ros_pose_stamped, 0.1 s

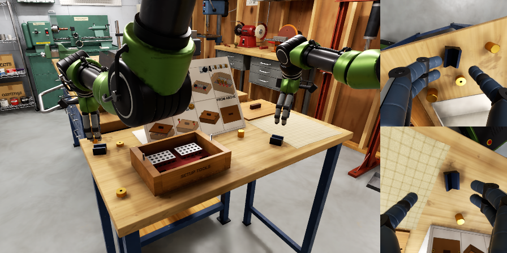R 631 -88 94, -11 7 -99, -83 55 13, 80, tips 0 -49 145, 12 48 147, -12 48 147. L 535 546 76, 1 0 -100, 98 18 1, 42, tips 0 47 146, 12 -11 147, -12 -12 146. Base. Camera -178 260 427, 91 -2 -41, -2 -100 0
right_pose: {position: {x: 0.6306, y: -0.0877, z: 0.0936}, orientation: {x: 0.472, y: -0.879, z: -0.058, w: 0.033}}
right_gripper: {position: 0.0798}
right_thumb: {thumb_x: 0.0000, thumb_y: -0.0488, thumb_z: 0.1455}
right_index: {index_x: 0.0115, index_y: 0.0480, index_z: 0.1469}
right_middle: {middle_x: -0.0115, middle_y: 0.0481, middle_z: 0.1469}
left_pose: {position: {x: 0.5353, y: 0.5455, z: 0.0758}, orientation: {x: 0.642, y: 0.767, z: 0.004, w: 0.004}}
left_gripper: {position: 0.0415}
left_thumb: {thumb_x: 0.0000, thumb_y: 0.0473, thumb_z: 0.1455}
left_index: {index_x: 0.0115, index_y: -0.0110, index_z: 0.1465}
left_middle: {middle_x: -0.0115, middle_y: -0.0117, middle_z: 0.1462}
base: {forward: 0.0000, left: 0.0000, turn_left: 0.000}

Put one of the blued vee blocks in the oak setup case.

right_gripper: {position: 0.0807}
right_thumb: {thumb_x: 0.0000, thumb_y: -0.0495, thumb_z: 0.1459}
right_index: {index_x: 0.0115, index_y: 0.0484, index_z: 0.1469}
right_middle: {middle_x: -0.0115, middle_y: 0.0484, middle_z: 0.1469}
left_pose: {position: {x: 0.5339, y: 0.5427, z: 0.0466}, orientation: {x: 0.641, y: 0.768, z: 0.005, w: 0.004}}
left_gripper: {position: 0.0417}
left_thumb: {thumb_x: 0.0000, thumb_y: 0.0470, thumb_z: 0.1455}
left_index: {index_x: 0.0115, index_y: -0.0109, index_z: 0.1466}
left_middle: {middle_x: -0.0115, middle_y: -0.0125, middle_z: 0.1462}
base: {forward: 0.0000, left: -0.0002, turn_left: 0.000}
